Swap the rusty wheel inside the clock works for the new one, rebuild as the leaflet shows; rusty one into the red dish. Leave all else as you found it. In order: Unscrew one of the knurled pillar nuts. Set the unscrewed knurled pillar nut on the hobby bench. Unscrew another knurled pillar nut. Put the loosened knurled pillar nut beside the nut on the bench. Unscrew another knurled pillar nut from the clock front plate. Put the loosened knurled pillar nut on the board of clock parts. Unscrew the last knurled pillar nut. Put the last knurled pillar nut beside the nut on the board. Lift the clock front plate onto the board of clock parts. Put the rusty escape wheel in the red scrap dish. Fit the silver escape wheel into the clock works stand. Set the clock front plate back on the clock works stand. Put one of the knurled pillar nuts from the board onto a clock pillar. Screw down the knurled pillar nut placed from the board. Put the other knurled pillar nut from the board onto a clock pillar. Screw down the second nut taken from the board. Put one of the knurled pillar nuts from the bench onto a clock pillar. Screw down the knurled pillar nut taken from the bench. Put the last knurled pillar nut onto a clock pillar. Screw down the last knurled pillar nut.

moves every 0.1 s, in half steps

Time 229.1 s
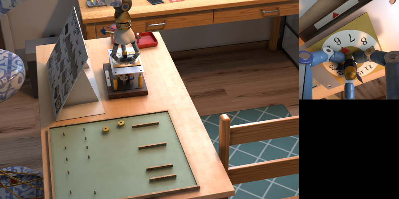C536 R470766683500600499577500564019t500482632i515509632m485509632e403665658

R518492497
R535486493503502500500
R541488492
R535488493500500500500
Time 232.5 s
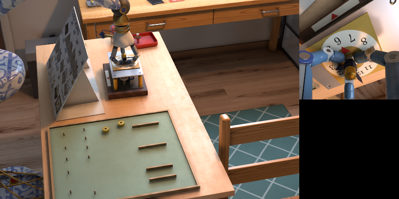C536 R469770683502600499576499565019t500482632i515509632m484509632e403665659

R500506500
R500506500
R500506500
R498504499
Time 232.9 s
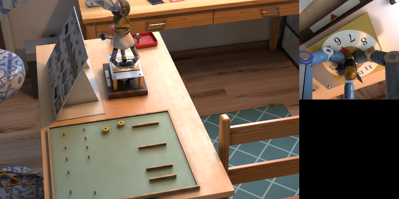C536 R470772683502600499576499565019t500482632i515509632m484509632e404666659

R498502499
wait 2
R500502500t500504498i493497497m508496495
Rt500500501i499500500m501500500
Rt500499500i501500500m499500500
Rt500498500i502501500m499501500
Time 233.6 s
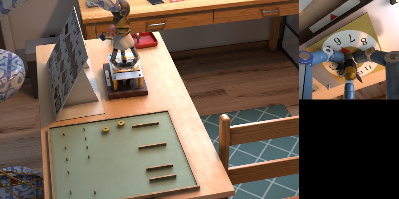C536 R469772683502600499576499565022t500481632i516509632m483510633e404666659

R498502499t500497500i502501500m498501500
Rt500497500i502502500m498501500
Rt500490500i509505500m492504500
Rt500488501i511506501m490505500
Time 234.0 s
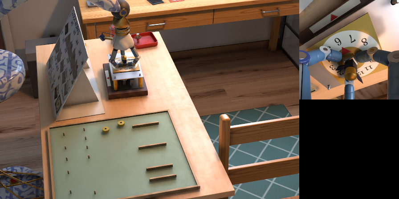C536 R469772683502600499576499565032t500475632i520512631m479512632e404666659

Rt500489501i511506501m490505500
Rt500492501i508504501m492504500
R500488500t500498502i498499500m503498499
R499464502t500505500i490494496m511494496
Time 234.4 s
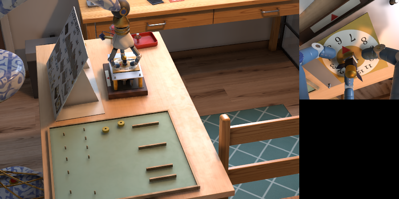C536 R469770683502600499576499565047t500467633i526515632m473515632e404666659

R499440492500504500500t500512497i484490493m517490493
R499428476500510500500t500511496i486492493m514492493
R500444448500518503500t500499500i505503503m495503503
R499478415500526503500t500494502i511507506m489507506
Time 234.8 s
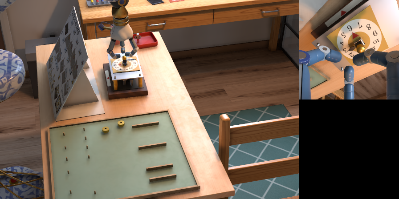C536 R469758675502600499582499557026t500475631i516509629m484509629e400658655

R500506392502534501500
R498518388500536500500
R497524390499536502500i502501501
R500524392500536500500
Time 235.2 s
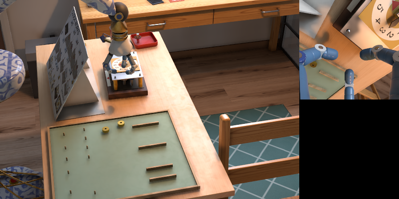C536 R469762651501600499594500533042t500470632i525515633m475515632e400656646

R501528391500536500500
R498534391500534500500
R498538394500534500500
R501538393500536500500
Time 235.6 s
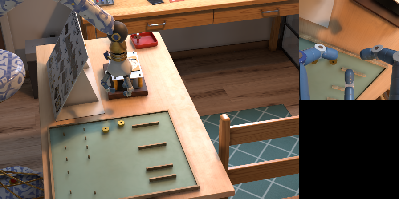C536 R469770628500600499600500507042t500470632i525515633m475515633e402659636

R501542396500536500500
R500546401500534500500
R499548421500532500500
R499546452498526499500
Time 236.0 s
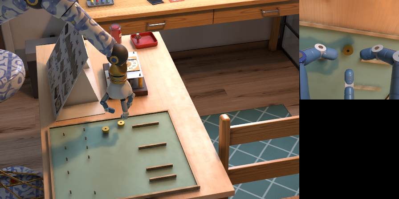C536 R469780609500600500598500482042t500470632i525515633m475515633e406668627

R500532479498518499500
R498514493
hold
hold
hold
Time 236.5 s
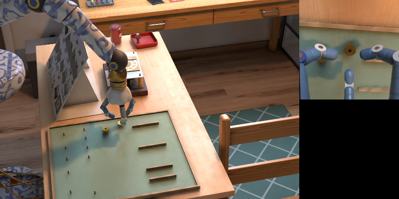C536 R469783607500600499597500476042t500470632i525515633m475515633e407670626

hold
R500514506
R501526511
R501532511
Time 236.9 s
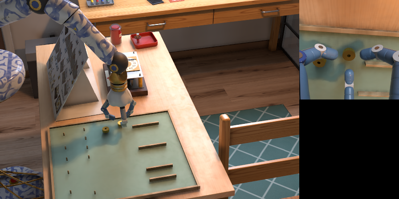C536 R469787609500600499597500476042t500470632i525515633m475515633e408672626

R500530506
R500524500501500498500
R500516500
hold
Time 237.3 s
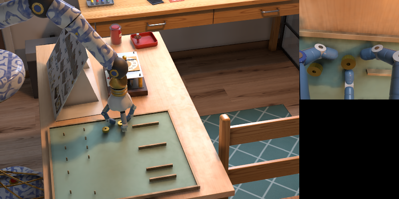C536 R469792609500600500597500476042t500470632i525515633m475515633e409675626

R500502500
hold
hold
Rt500504500i497498500m502498500
Rt500506500i496497500m504497500
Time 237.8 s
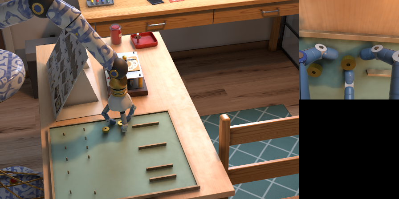C536 R469792609500600500597499476040t500472632i524514633m476514633e410675626

Rt500506500i496497500
Ri495497500m504498500
Rt500503500i495498500m504498500
Ri495498500m504498500
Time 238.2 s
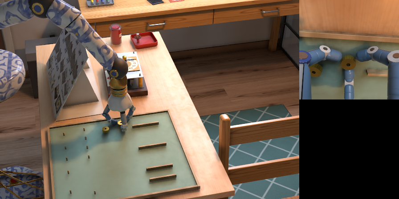C536 R469792609500600500597499476028t500478632i518511633m481511633e410675626

Rt500503500i495497500m504498500
Rt500503500i496497500m504498500
Rt500504500i495497500m504498500
Rt500499500i499500500m501500500
Rt500501498i496498497m504498497
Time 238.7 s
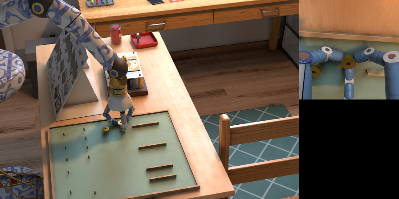C536 R469791609501600500597499476022t500480633i515509634m483510633e410675626

Rt500504497i493496494m507496495
Rt500507496i491495493m509494493
Rt500506497m508495495
Ri492496495
